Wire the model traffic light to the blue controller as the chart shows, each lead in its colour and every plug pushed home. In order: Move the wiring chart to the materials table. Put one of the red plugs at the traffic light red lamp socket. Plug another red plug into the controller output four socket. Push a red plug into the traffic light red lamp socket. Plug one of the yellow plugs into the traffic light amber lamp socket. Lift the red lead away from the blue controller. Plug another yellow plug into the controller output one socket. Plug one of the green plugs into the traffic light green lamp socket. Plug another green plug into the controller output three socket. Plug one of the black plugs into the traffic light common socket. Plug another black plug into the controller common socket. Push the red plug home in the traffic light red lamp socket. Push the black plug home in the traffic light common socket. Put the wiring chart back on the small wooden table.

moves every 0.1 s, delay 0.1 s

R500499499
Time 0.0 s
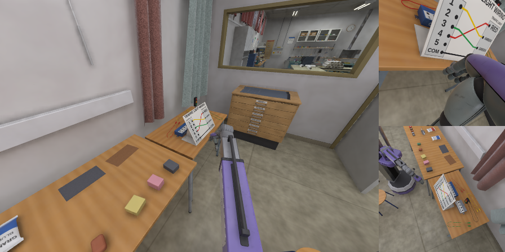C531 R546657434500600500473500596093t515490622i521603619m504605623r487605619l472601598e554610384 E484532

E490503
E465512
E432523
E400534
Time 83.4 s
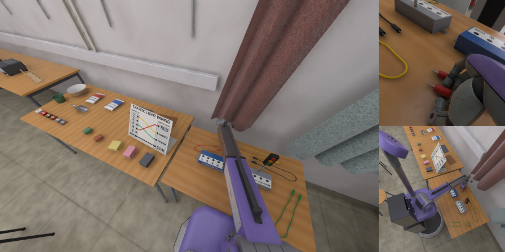C549 R585733390538592495491499400006t517530604i518566605m506536587r491531578l482533571e563680397 E523549

hold
hold
hold
hold
R500500500
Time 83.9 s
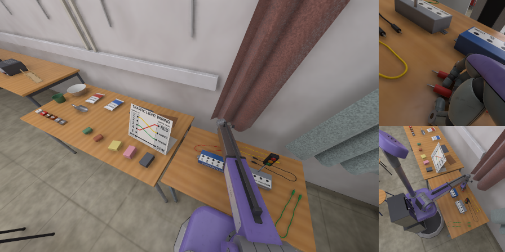C549 R585733390538592495491499400006t517530604i518565605m506536587r491531578l482533571e563680396 E523549

R500500501i499501501
R501500501
R501500501
hold
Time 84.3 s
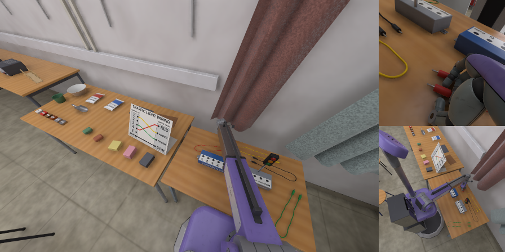C549 R585733391538592495491499400006t517530604i518566605m506536587r491531578l482533571e563680397 E523549

R501500500
hold
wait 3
Rt500502500i500497499
Rt501505500i501495499
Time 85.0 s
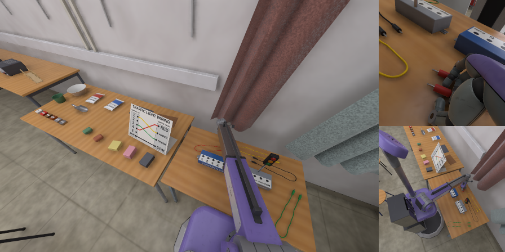C549 R585733391538592495491499400006t517530604i518566605m506536587r491531578l482533571e563680397 E523549

Ri501495499
Rt500503500i501495499
Ri501495499
Rt500501500
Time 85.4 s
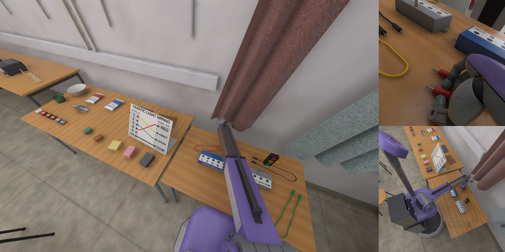C549 R585733391538592496491499400000t518534604i519561604m506536587r491531578l482533571e563680397 E523549

Rt500498500i500499500
Rt500500499i500498499m500499498r500500498l501500499
R500500499t500503498i500497498m500498496r500499496l501499496
Rt500503498m500498496l502499496
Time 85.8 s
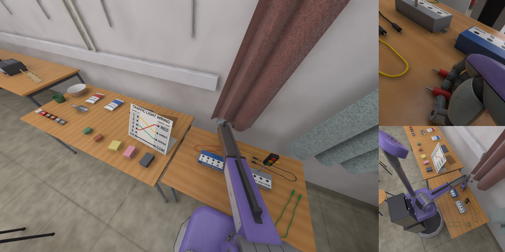C549 R585733391538592496491499400000t518533603i519559604m506536586r491531578l482533570e563680397 E523549

Rt500503500m500498496r500499496l502499496
R501500499t500501500m500498496r500499496l501499496
Rm500499496r500499496
Rr500499496
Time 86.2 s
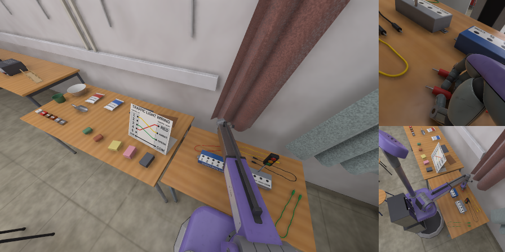C549 R585734391538592496491499400000t518535603i519559604m507534581r492530573l483531564e563680397 E523549

Ri501497499m500500497r500500496
Rt500502499i501496498m500500497l501500499
Rm500499496r500500496l501500498
Rt500503499i501495498m500499496r500499496l501500498
Rm500499496r500499496l501500497
Rm500500496r500499496
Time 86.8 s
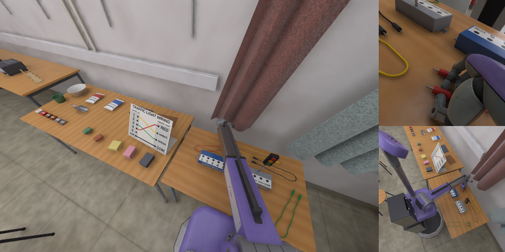C549 R585734391538592496491499400000t518536603i519559604m507533575r492529568l483531560e563680397 E523549

Ri500495497r500500496l500500498
R500499499
R501498499t499503498m500500498r500500497l500500499
hold
R501496499t500501498i501496498
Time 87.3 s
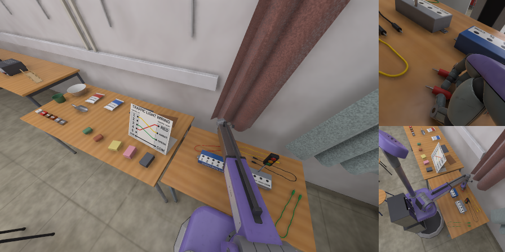C549 R585733391538592496491499400000t518536604i519559604m507533571r492529565l483531557e563680397 E523549

R500494499t500500499i501497499m500500503r499501500l501500503
R500492498m500500505r499501502l501500504
R501491498m500500506r499501503l501501505
R501493499r500501503l500501504
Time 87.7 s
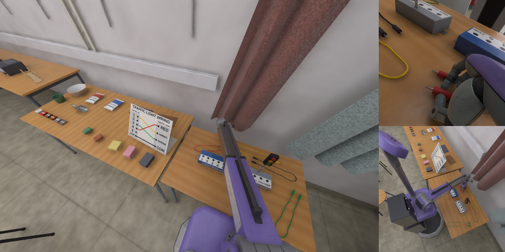C549 R585732391538592496491499400000t518535604i519559604m507533573r492529566l483531558e563679397 E523549

hold
Rm500501502l500500503
hold
hold
hold
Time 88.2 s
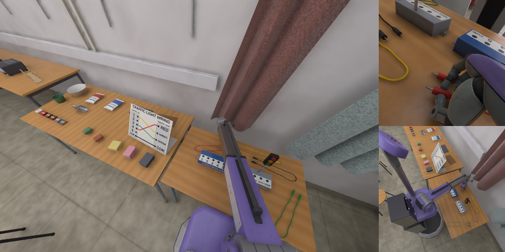C549 R585730391538592496491499400000t518535604i519559604m507534578r492530570l482531563e563677397 E523549

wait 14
R500496499501501500500
R501493499
R501488499502501500500
R501485498502502500500
R500484498503502500500
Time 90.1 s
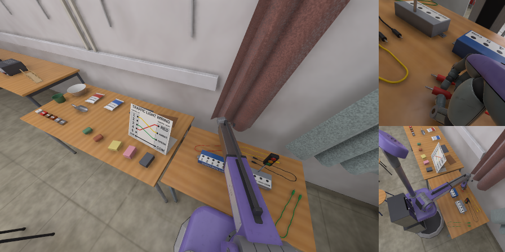C549 R585728391538592496490500401000t518535604i519559604m507534578r492530570l482531563e563675397 E523549

R500484498503502500500
R500487499
R500489499501501500500
hold
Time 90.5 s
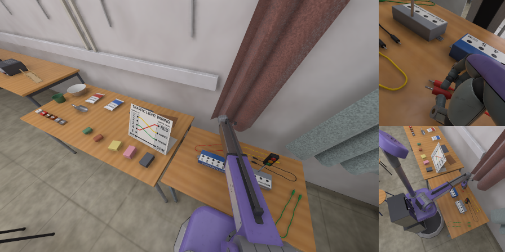C549 R585723391538592499487504401000t518535604i519559604m507534578r492530570l482531563e564669395 E523549

hold
hold
B500499500
B499490500
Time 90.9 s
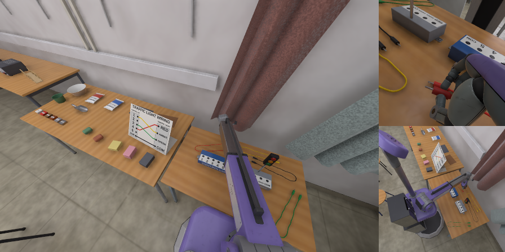C549 R585722391538592499487504401000t518535604i519559604m507534578r492530570l482531563e564668395 E523549

B496475501
R503498498501500500500 B494461501
B493455501
B494458501
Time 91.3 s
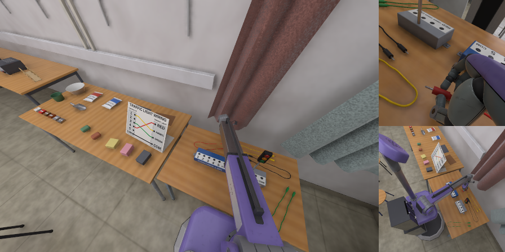C549 R586720392538592499486504401000t518535604i519559604m507534578r492530570l482531563e563666398 E523549

B495469501
hold
hold
hold
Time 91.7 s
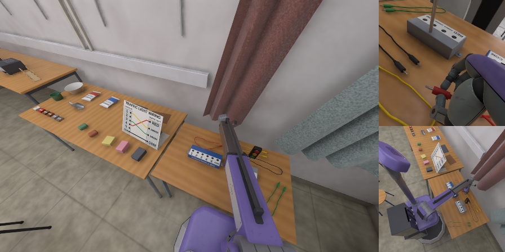C548 R587719394538592499487505401000t518535604i519559604m507534578r492530570l482531563e566665398 E523549

hold
hold
hold
hold
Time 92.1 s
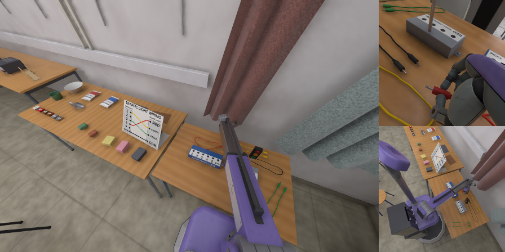C548 R588718393538592499487505401000t518535604i519559604m507534578r492530570l482531563e567665398 E523549

R502496497504501499500
R503494495508502498500
R504489492513504496500
R504487491516506495500
R504486491518507494500
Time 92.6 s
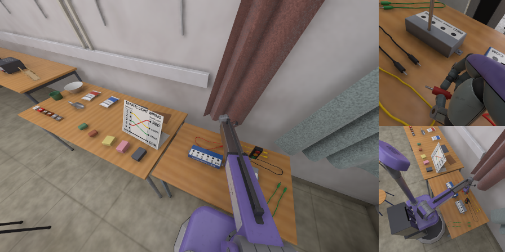C548 R589717392541591506484514402000t518535604i519559604m507534578r492530570l482531563e567662393 E523549

R504487491519508494500
R503489491519509494500
R502491491517510494500
R501493492517510495500t500502499l501500500
